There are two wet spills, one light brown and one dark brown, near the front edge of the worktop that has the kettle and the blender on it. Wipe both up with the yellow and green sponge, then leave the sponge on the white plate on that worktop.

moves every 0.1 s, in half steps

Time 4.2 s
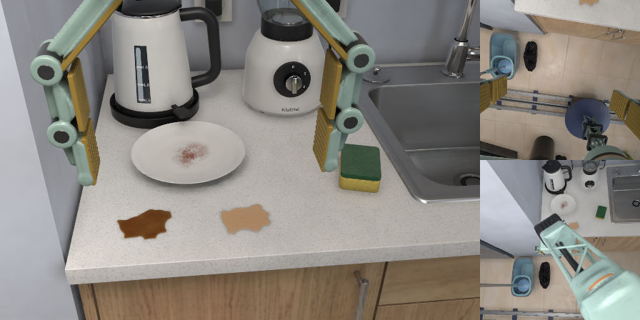C535 R493564335500600500599500512176e552405265

R500500500500500500460
R501500504500500500460
R504500507500500500460
R509502516500502500460
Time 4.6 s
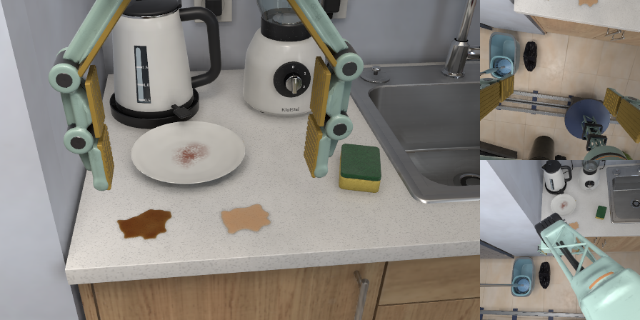C535 R494564336500600500599500512152e552405266

R514502522500502500460
R520502531500502500460
R526504538500502500466
R530506546500504500500
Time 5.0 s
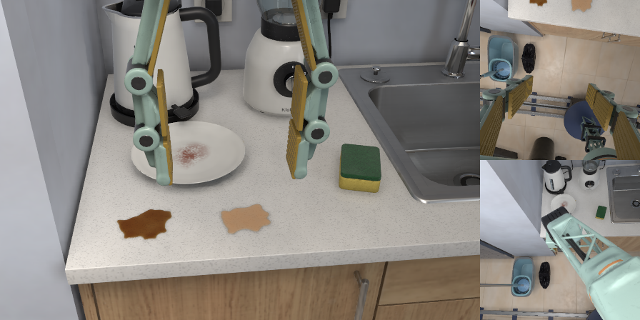C535 R498564343500600500600500510096e554406269

R534506553500506500500
R536506559
R540508566501504499500
R544512573503506500500
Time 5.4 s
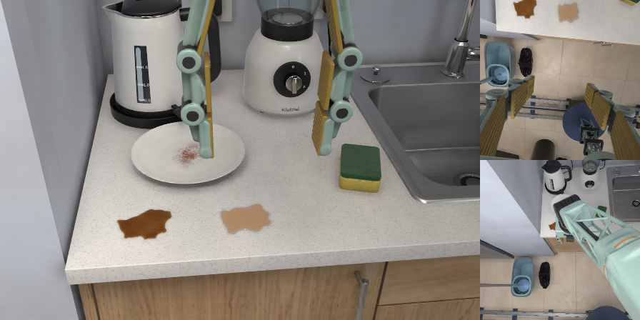C535 R506566356500600499600500506096e557409277

R548514578503506500500
R552514579503506500500
R552518582503506497500
R551522586503508497500
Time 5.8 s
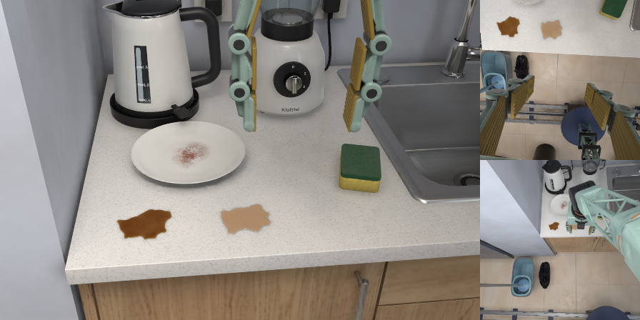C535 R517569373500600499600500502096e561414288

R549522588503508497500
R552524588503506500500
R553526586503506500500
R555526588504508499500
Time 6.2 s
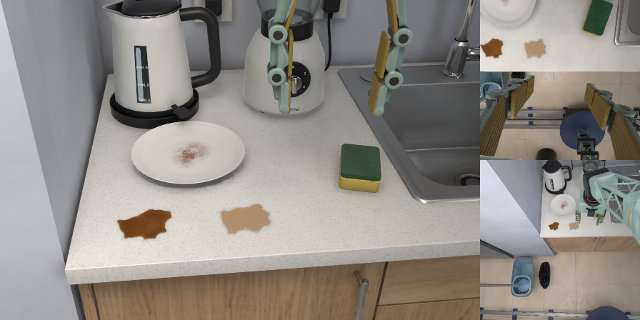C535 R528574391499600498600501497096e565422301

R550528589504508499500
R548534586504506499500
R549540582504506499500
R548544578504506499500
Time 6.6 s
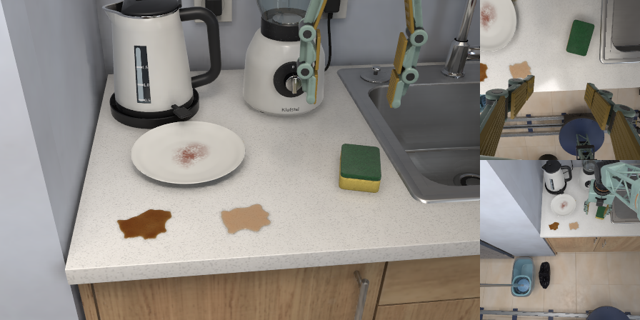C535 R538581409500600498600500492096e569433314

R546546572504506499500
R542548570504506499500
R535550566504506499500
R528550558506506500500
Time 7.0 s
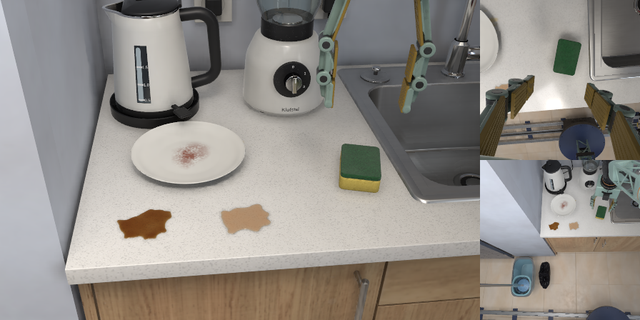C535 R546591423500600498599500487096e573445325

R521552548506506500500
R516546539
R514542533504504499500
R511536528
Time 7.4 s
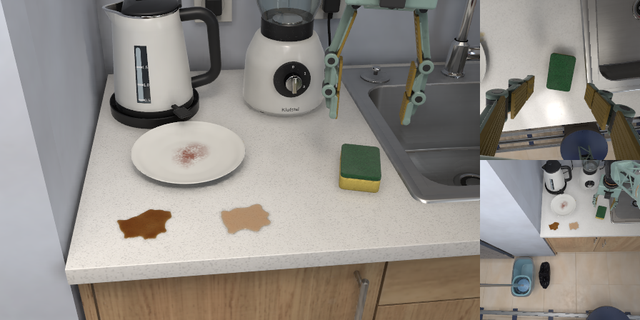C535 R550600431500600499599500484096e574454333

R509534522
R505526514503502500500
R502518509
R501508504
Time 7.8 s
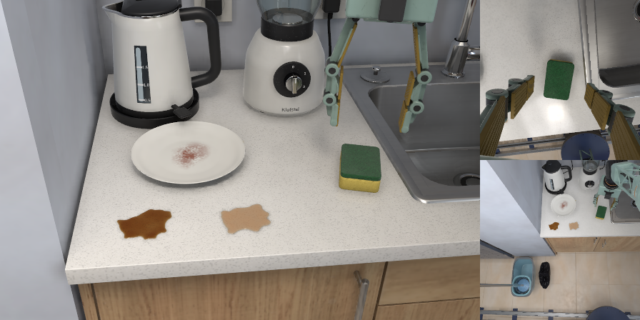C535 R551605433500600499599500483096e575459336

R501504501
hold
hold
hold
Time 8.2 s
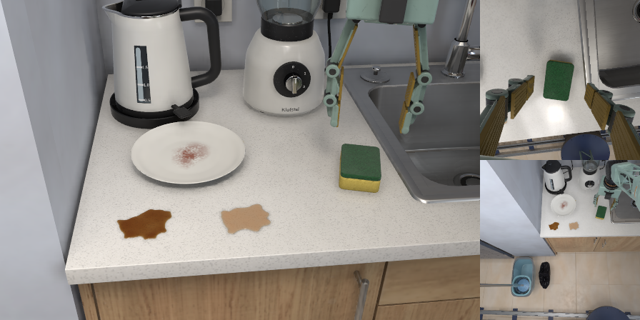C535 R551606434500600500599500483096e575459336

R500504500
R500510500
R500518500
R499526499
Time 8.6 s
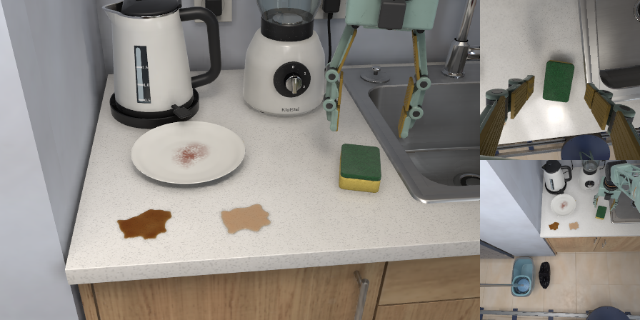C535 R551608434500600500599500483096e575460337

R496532496
R496538496
R497542497
R499544499
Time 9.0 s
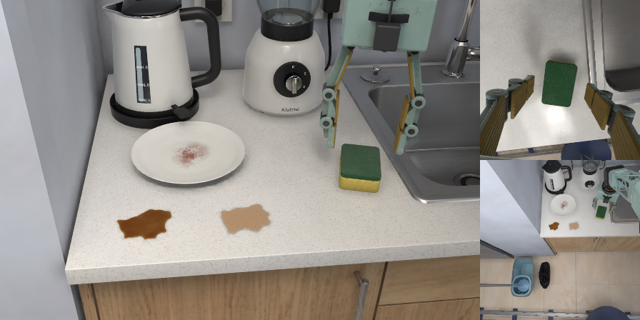C535 R551616433500600500599500483096e574464339

R499544496
R499540493
R499532496
R499526496
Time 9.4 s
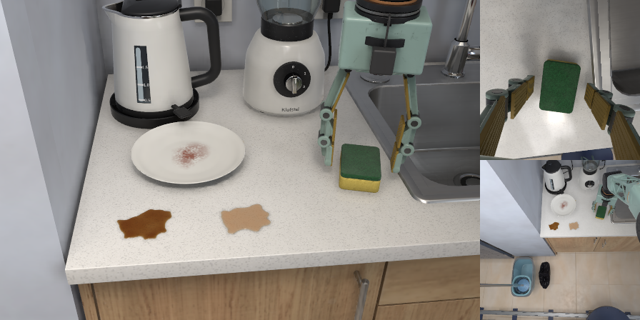C535 R550624432500600500599500483096e573468341

R499520499
R500514500
R500506500500502500500
hold
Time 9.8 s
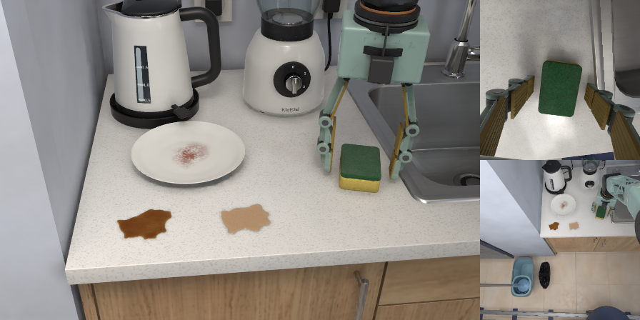C535 R550627432500600500598500482096e573469342

hold
R500500500500500500460
R500502500500500500460
R500500500500500500460
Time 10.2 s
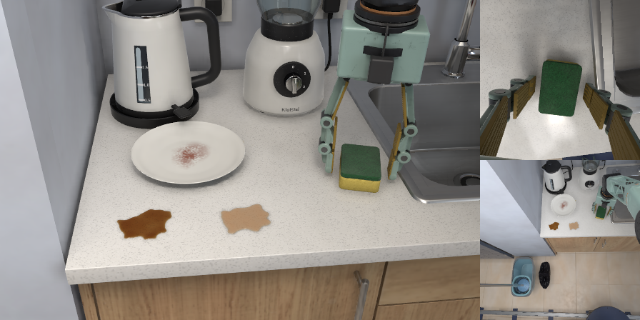C535 R550627432500600500598500482084e573469341

R500500500500500500462
hold
hold
hold
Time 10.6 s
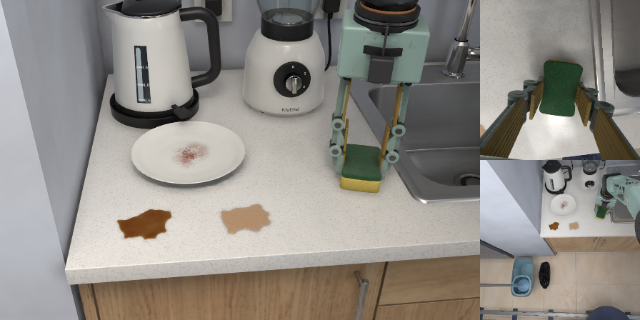C535 R550626432500600500598500482055e573469341

hold
hold
hold
R500500500500500500490
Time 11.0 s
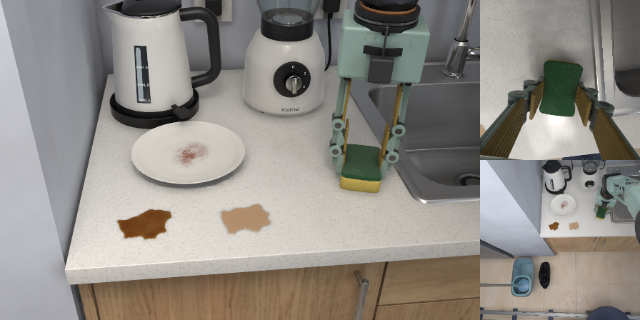C535 R550626432500600500598500482052e573469341

R500500500500500500490
R500500500500500500492
hold
hold
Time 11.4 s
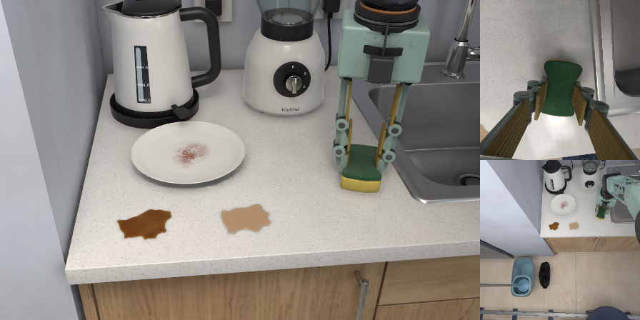C535 R550626432500600500598500482043e573469341

hold
R500500500
R500496500500498500508
R499488499500496500500
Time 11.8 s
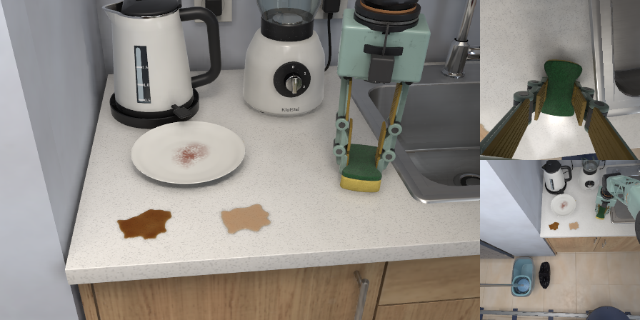C535 R550626432500600500599500483043e573469341

R495478494500496500500
R489474491500496500500
R482472486500494500500
R476474479499492499500
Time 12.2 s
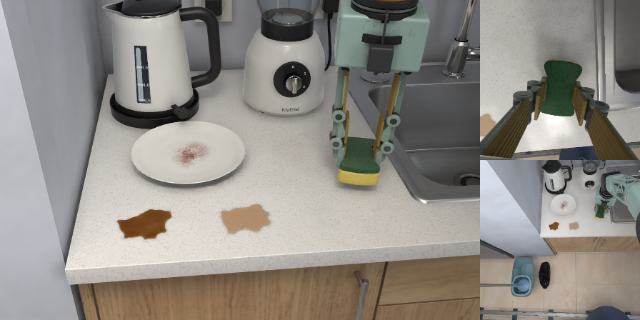C535 R548621429500600500599500487044e572465339

R469476469499490499500
R464480465499490499500
R459482464500490500500
R458488462499490501500
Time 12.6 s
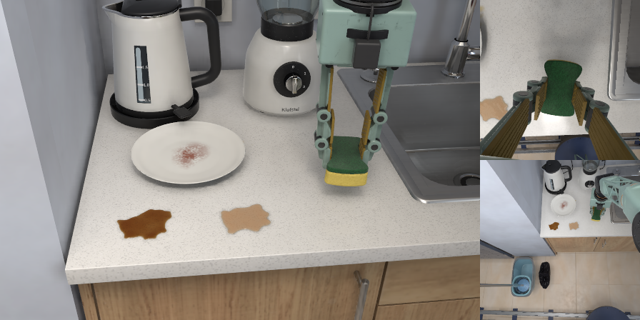C535 R540616422500600501600500494044e567459334

R457496461497490500500
R455500459497490500500
R455504459497488500500
R460508461499488501500
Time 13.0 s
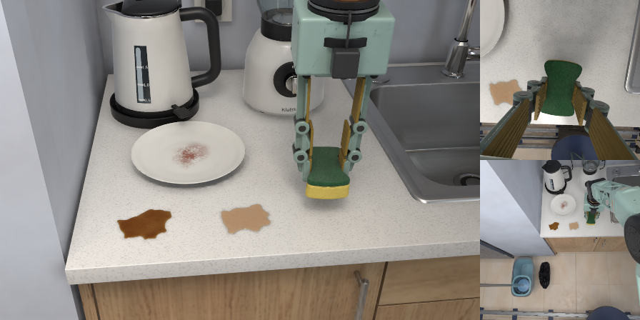C535 R531617414501600500600499503044e561455330

R461514462499490501500
R466518466499492501500
R469522471499492501500
R477524478499492501500
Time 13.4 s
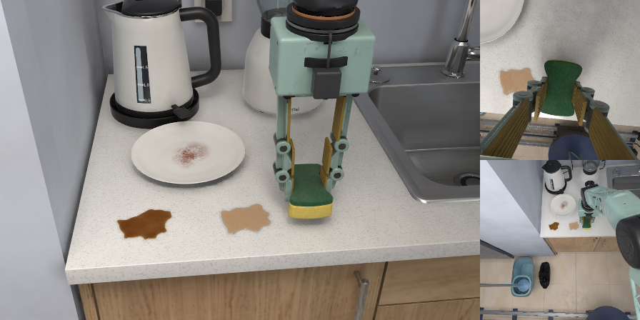C535 R524621407500600500600500509044e556455327

R484522485500494500500
R490518492500496500500
R495514497
R499510501499498501500
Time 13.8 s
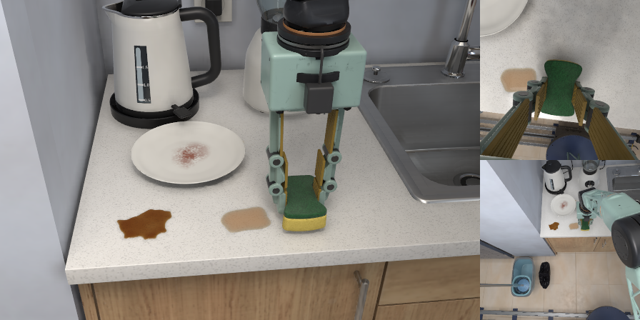C535 R522624405501600500599499511044e554457328

hold
R500500500501500501500
hold
hold
